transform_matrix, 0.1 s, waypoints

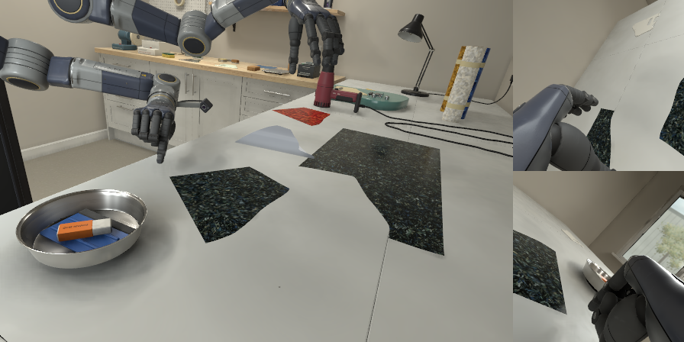R 484 61 38, 32 -55 -77, 51 -59 63, 0, tips 21 44 80, 18 48 125, 6 44 75, -10 40 66, -22 39 60. L 690 259 231, 18 -18 -97, -69 68 -26, 96, tips 15 12 123, 21 -106 124, 4 -106 125, -13 -107 122, -28 -104 102. Camera 897 -363 282, -39 83 -41, 88 46 9
right matrix: 0.800 0.507 0.320 0.484 0.593 -0.588 -0.550 0.061 -0.090 0.630 -0.771 0.038; gripper: 0.000; thumb: 0.021 0.044 0.080; index: 0.018 0.048 0.125; middle: 0.006 0.044 0.075; ring: -0.010 0.040 0.066; little: -0.022 0.039 0.060
left matrix: -0.704 -0.686 0.185 0.690 -0.710 0.680 -0.183 0.259 0.000 -0.260 -0.966 0.231; gripper: 0.096; thumb: 0.015 0.012 0.123; index: 0.021 -0.106 0.124; middle: 0.004 -0.106 0.125; ring: -0.013 -0.107 0.122; little: -0.028 -0.104 0.102

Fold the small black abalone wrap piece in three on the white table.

right matrix: 0.801 0.508 0.317 0.484 0.592 -0.594 -0.545 0.061 -0.089 0.624 -0.777 0.024; thumb: 0.022 0.044 0.080; index: 0.017 0.049 0.125; ring: -0.010 0.040 0.067
left matrix: -0.696 -0.695 0.180 0.690 -0.718 0.673 -0.180 0.258 0.004 -0.255 -0.967 0.232
